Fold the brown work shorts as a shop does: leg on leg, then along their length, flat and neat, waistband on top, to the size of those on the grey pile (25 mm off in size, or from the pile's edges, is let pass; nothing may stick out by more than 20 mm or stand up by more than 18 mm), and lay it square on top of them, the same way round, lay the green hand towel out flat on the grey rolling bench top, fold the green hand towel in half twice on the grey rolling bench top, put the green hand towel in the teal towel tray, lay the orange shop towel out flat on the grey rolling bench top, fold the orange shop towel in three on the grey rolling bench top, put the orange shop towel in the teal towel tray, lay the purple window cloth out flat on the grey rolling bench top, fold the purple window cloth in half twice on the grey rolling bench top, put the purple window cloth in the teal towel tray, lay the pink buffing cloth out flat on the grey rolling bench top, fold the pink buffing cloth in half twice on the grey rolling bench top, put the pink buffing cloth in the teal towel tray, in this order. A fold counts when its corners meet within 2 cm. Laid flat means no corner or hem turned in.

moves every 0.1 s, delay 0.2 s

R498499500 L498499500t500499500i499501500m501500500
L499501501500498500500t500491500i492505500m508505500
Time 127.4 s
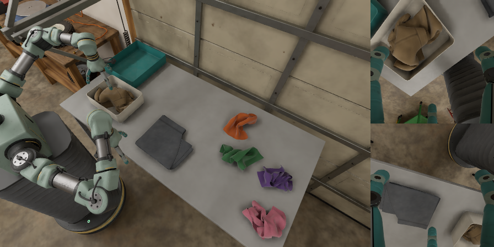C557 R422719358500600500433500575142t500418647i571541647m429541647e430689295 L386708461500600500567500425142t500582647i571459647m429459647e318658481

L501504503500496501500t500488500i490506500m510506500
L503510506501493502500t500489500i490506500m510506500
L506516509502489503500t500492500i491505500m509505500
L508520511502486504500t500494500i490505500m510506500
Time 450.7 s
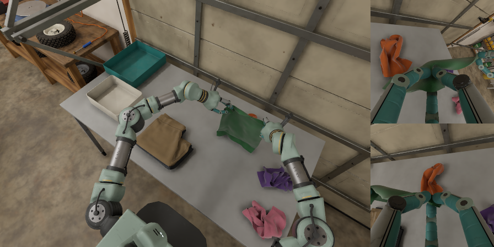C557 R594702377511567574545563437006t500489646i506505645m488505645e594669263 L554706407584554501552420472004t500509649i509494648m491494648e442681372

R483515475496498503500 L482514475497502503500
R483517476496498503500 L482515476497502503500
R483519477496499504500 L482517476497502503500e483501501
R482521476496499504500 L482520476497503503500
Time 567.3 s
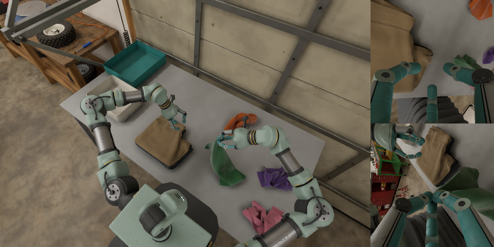C557 R542709366430565531551575458001t500493648i506505647m491505649e610689285 L493735405541591489587465535042t500529646i525485647m475485647e404676384

hold
hold
hold
hold
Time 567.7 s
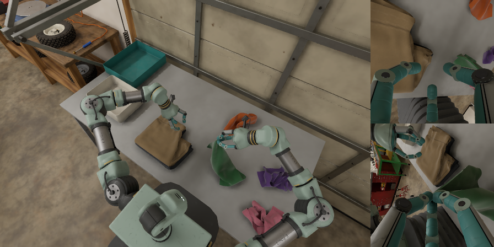C557 R542709366430565531551575458001t500493648i506505647m491505649e610689285 L493735405541591489587465535042t500529646i525485647m475485647e404676384

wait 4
L506500498498498500500t500506501i505497500m495497500
L512502497496497499500
L520505495494495499500t500505500i504498500
L525507493492494499500
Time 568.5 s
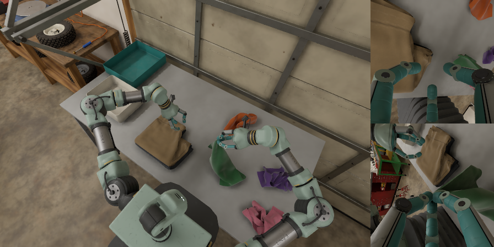C557 R542709366430565531551575458001t500493648i506505647m491505649e610689285 L493735405541590488587465536044t500530646i526485647m474485647e404676384

L530509492490492498500
L532511491488491498500
L531513491488490498500
L530513489487490498500
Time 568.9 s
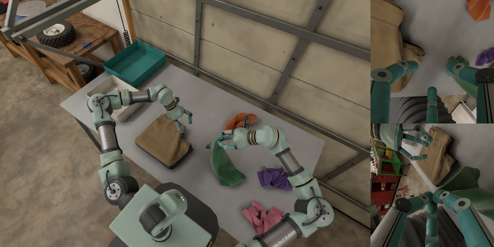C557 R542709366430565531551575458001t500493648i506505647m491505649e610689285 L503738403544588482582469547053t500535646i530483647m470483647e413678388

L529515488487490497500e523512508
L528516487487490497500
L527518486487490497500
L526518484487490497500
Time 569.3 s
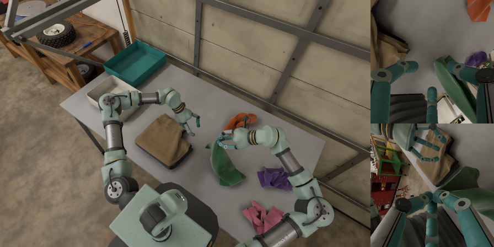C557 R542709366430565531551575458001t500493648i506505647m491505649e610689285 L514744400549583473575476562053t500535646i530483647m470483647e421682391

L524520482486490499500
L522522481486491500500
L520521483486492501500
L517520487488493501500
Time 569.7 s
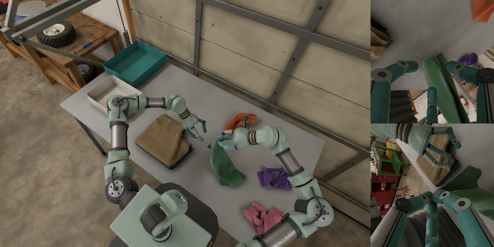C557 R542709366430565531551575458001t500493648i506505647m491505649e610689285 L524751394555577466566486574053t500535646i530483647m470483647e427689394

L513516490490494501500
L509512493493495501500
L505506495
hold
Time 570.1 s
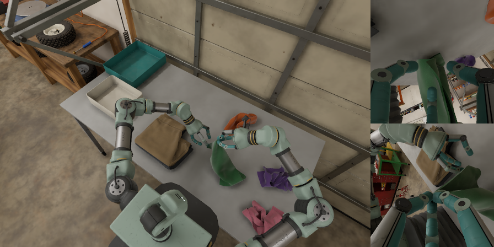C557 R542709366430565531551575458001t500493648i506505647m491505649e610689285 L530758390557572459559499580053t500535646i530483647m470483647e432695395

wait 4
L499499499
hold
L499499499
hold
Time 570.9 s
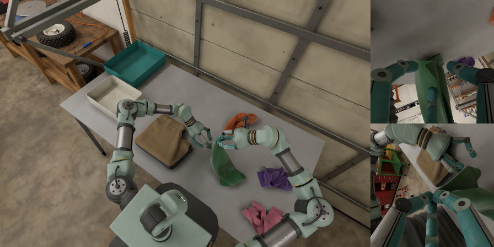C557 R542709366430565531551575458001t500493648i506505647m491505649e610689285 L531760389557571459558500581053t500535646i530483647m470483647e432695395

hold
L501499498
L502500497
L504502495
L506504494
L507506493
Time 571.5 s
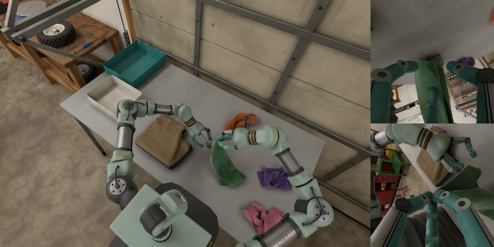C557 R542709366430565531551575458001t500493648i506505647m491505649e610689285 L532760389557571459558500581053t500535646i530483647m470483647e433696395

L507506493
L506505493500500499500
L504503494
hold
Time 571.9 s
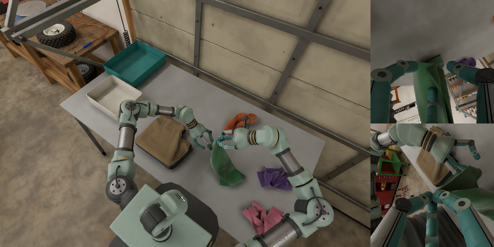C557 R542709366430565531551575458001t500493648i506505647m491505649e610689285 L534763387557571459558500581053t500535646i530483647m470483647e435697395

hold
hold
Lt500496500i496502500m504503500
Li495503500m505503500
Lt500495500m505503500
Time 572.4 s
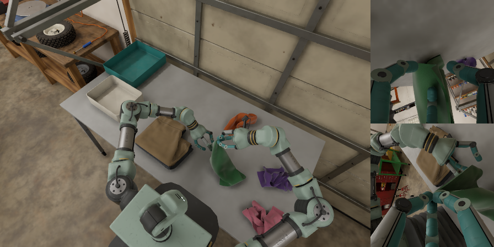C557 R542709366430565531551575458001t500493648i506505647m491505649e610689285 L535763386558571459558500581052t500534646i529483647m471483647e436698395

Lt500496501i495503500m505503500
Lt500496501i495503500m505503500
Lt500495500i495503500m505503500
Lt500494500i495503500m505503500
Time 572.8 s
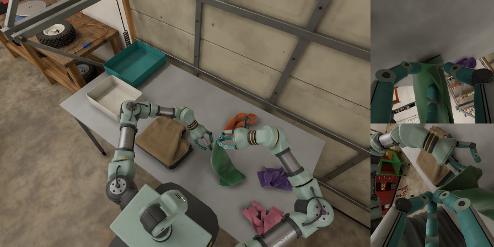C557 R542709366430565531551575458001t500493648i506505647m491505649e610689285 L535763386558571459558500581039t500529647i523487647m477487647e436698395

Lt500494500i495503500m505503500
Lt500494500i495503500m505503500
Lt500494500i495503500m505503500
Lt500494500i495503500m505503500
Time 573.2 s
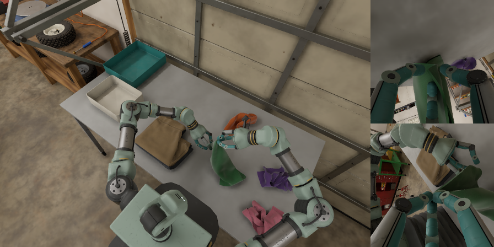C557 R542709366430565531551575458001t500493648i506505647m491505649e610689285 L535763386558571459558500581025t500521647i517490647m482490647e436698395

Lt500494500i495503500m505503500
Lt500494499i495503499m506503499
Lt500494499i495503499m506503499
Lt500494500i495503500m505503500
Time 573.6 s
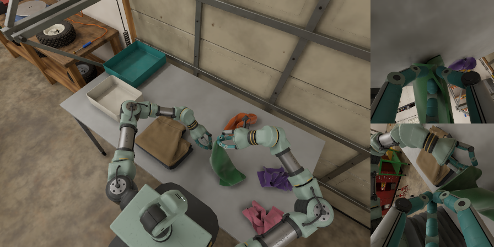C557 R542709366430565531551575458001t500493648i506505647m491505649e610689285 L535763386558571459558500581012t500514647i512493647m488493647e436698395

Lm504503500
Lt500495500i495503500m505503500
Lt500493499i494504499m506504499
Lt500492499i493504499m507504499
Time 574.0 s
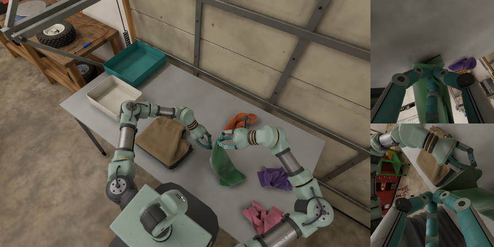C557 R542709366430565531551575458001t500493648i506505647m491505649e610689285 L535763386558571459558500581005t500511648i509495648m491495648e436698395

Lt500497498i492505498m503502498
Lt500492496i491505495m509505495
Lt500487494i487508492m514508492
Lt500484493i483510489m518511490
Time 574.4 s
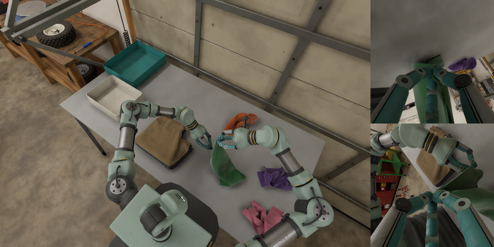C557 R542709366430565531551575458001t500493648i506505647m491505649e610689285 L535763386558571459558500581003t500510649i507496649m492495649e436698395

Lm517511490
hold
hold
hold
